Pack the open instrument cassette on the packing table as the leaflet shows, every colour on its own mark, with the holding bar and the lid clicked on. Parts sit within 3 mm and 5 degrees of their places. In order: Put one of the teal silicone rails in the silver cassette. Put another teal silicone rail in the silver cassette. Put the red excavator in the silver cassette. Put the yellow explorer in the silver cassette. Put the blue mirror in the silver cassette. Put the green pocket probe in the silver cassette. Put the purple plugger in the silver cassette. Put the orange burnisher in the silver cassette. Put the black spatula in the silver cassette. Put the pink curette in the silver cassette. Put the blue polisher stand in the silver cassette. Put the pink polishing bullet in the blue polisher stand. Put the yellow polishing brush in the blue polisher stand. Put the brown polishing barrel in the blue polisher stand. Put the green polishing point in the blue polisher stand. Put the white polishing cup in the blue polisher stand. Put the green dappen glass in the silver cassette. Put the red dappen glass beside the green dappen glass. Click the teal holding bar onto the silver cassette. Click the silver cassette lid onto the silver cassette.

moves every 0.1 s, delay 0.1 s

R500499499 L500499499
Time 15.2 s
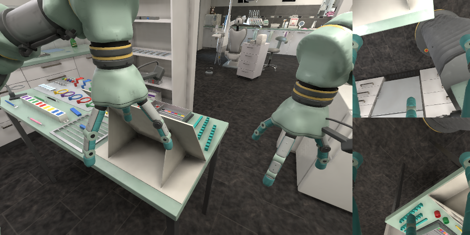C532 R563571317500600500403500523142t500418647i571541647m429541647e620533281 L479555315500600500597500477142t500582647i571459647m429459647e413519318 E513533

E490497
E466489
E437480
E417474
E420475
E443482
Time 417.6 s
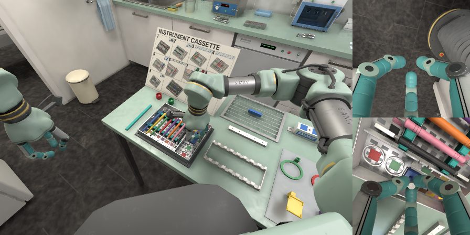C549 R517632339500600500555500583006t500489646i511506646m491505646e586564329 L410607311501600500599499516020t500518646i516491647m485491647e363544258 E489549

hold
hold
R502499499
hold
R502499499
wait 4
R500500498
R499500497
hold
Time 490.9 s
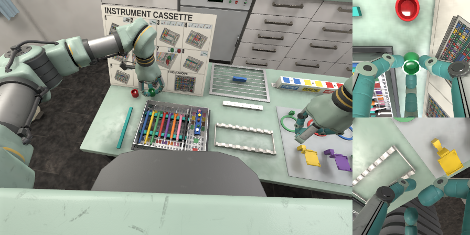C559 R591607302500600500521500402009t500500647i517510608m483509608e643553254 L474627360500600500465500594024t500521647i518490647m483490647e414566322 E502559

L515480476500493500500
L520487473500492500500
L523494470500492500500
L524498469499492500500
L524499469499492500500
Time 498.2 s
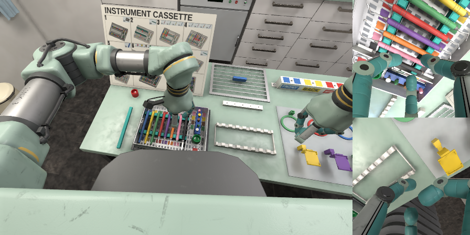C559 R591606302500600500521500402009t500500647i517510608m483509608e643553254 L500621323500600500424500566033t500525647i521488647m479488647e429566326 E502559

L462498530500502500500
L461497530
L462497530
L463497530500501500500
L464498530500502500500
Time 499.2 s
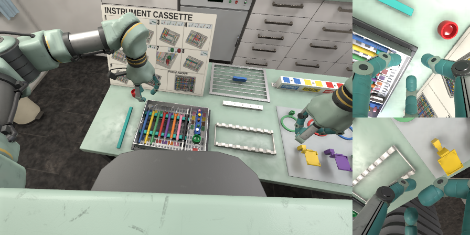C559 R591606302500600500521500402009t500500647i517510608m483509608e643553254 L470620349500600500427500569035t500526647i522487647m478487647e405559320 E502559

L467508525
L474512519
L482515512
L489513508
L494509503
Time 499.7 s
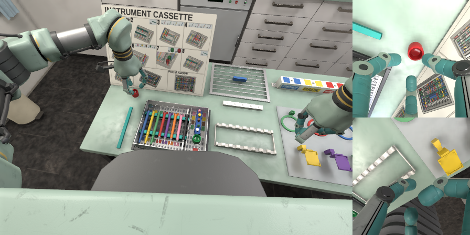C559 R591606302500600500521500402009t500500647i517510608m483509608e643553254 L456624361500600500428500570036t500526647i522487647m478487647e401559317 E502559

hold
L499500499
L499499499500500500500
hold
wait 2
L500500499
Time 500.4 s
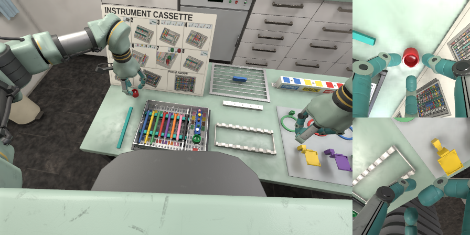C559 R591606302500600500521500402009t500500647i517510608m483509608e643552254 L455626362500600500428500570036t500526647i522487647m478487647e401561317 E502559

L500501498
L500503498
L500503498
L500504498
L499505499
L499506498
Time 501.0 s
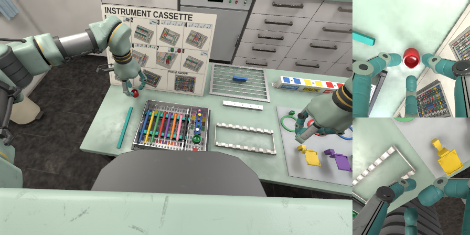C559 R591606302500600500521500402009t500500647i517510608m483509608e643553254 L455627362500600500428500570036t500526647i522487647m478487647e401562317 E502559

L499505499
L499505498
L499504499
L499504499
L499503500
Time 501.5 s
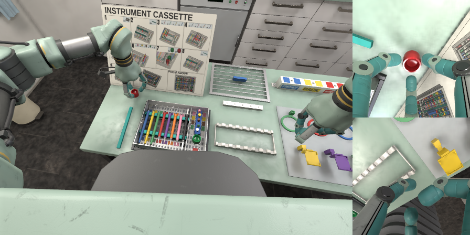C559 R591606302500600500521500402009t500500647i517510608m483509608e643553254 L455630362500600500428500570036t500526647i522487647m478487647e401563317 E502559

L499503500
L499502500
hold
hold
hold
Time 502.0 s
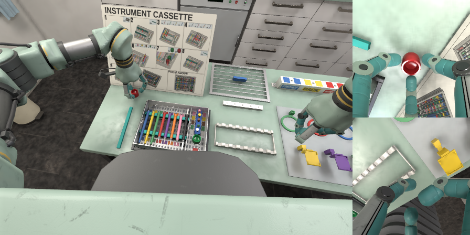C559 R591606302500600500521500402009t500500647i517510608m483509608e643553254 L455632362500600500428500570036t500526647i522487647m478487647e402564317 E502559

Lt500495500i495503500m504502500
Lm505503500
Lt500495500i494503500m505503500
Lt500494500i494503500m505503500
Lt500499500i498501499m503502500
Lt500496498i494504497m505503497
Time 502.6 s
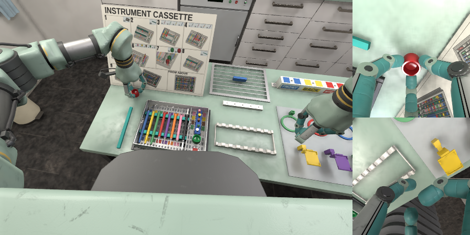C559 R591606302500600500521500402009t500500647i517510608m483509608e643553254 L455632362500600500428500570026t500521648i518490648m482490648e402564317 E502559

Lt500495497i492505495m507504496
Lt500496498i494504497m505502497
hold
Li495503498
hold
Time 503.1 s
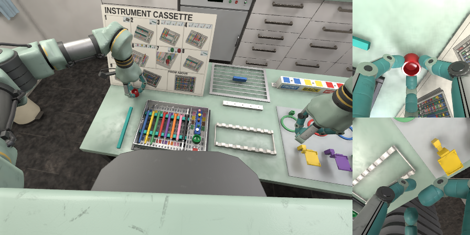C559 R591606302500600500521500402009t500500647i517510608m483509608e643553254 L455632362500600500428500570025t500521647i517490647m482490647e402564317 E502559

hold
L499494498
L499488497
L502480494500502500500
L506475489500503500500
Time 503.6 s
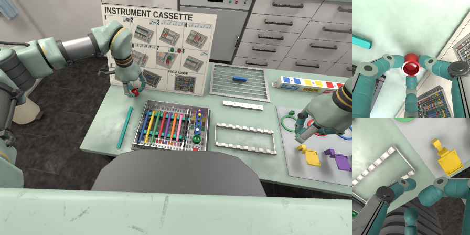C559 R591606302500600500521500402009t500500647i517510608m483509608e643552254 L455630362500600500429500570025t500521647i517490647m482490647e401563317 E502559

L512473482500506500500
L516475476500508500500
L520482472500510500500
L523489470500512500500
L526495470500513499500
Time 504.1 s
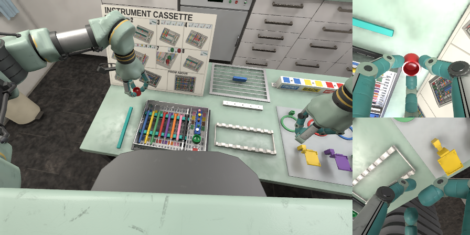C559 R591606302500600500521500402009t500500647i517510608m483509608e643552254 L460621355500600500435499576025t500521647i517490647m482490647e401558317 E502559

L527497471500513499500
L528498471499513499500
L529498470499513500500
L529497470500513500500
L529497470500512500500
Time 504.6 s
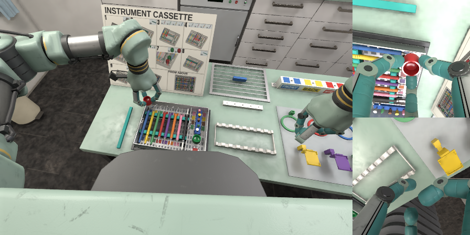C559 R591606302500600500521500402009t500500647i517510608m483509608e643553254 L473620342500600500452500588025t500521647i517490647m483490647e405558320 E502559

L527498471500512500500
L527499471499513500500
L526499470500513500500
L526499469500513499500
L527499468500512499500
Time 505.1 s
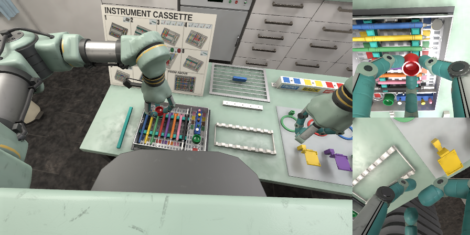C559 R591606302500600500521500402009t500500647i517510608m483509608e643553254 L485620329500600500469500595025t500521647i517490647m483490647e414558324 E502559

L528499468500513499500
L528499469500513500500
L527498470500513500500
L526499470500512500500
L526499469500512500500
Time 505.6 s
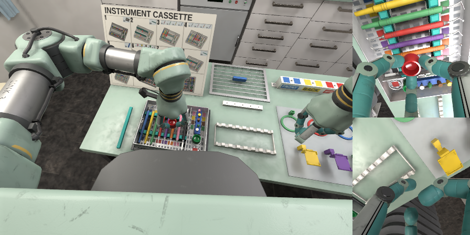C559 R591606302500600500521500402009t500500647i517510608m483509608e642553254 L497620317500600500487500599025t500521647i517490647m483490647e426559327 E502559

L527499469500513500500
L528499470500513500500
L529500471500513500500
L528502472499512499500
L523506475499511499500
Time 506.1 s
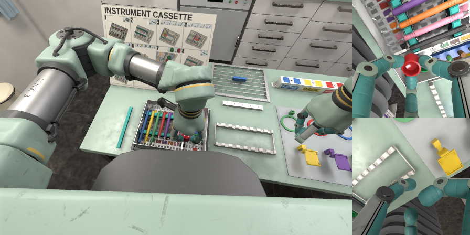C559 R591606302500600500521500402009t500500647i517510608m483509608e642553254 L508620306500600500504500600025t500521647i517490647m483490646e442560329 E502559

L518510480500508499500
L512512486500506500500
L508511490
L504506494500502500500
hold
